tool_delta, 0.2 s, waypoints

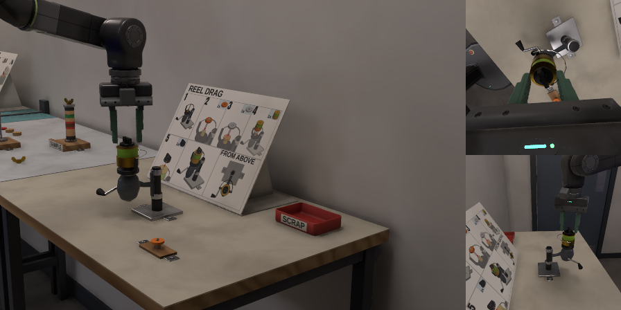R -233 275 1320, 0 100 0, 96 0 27, 42. Camera 469, 0 23 97, 100 -1 0

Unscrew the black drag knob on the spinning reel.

R500499500500500548500
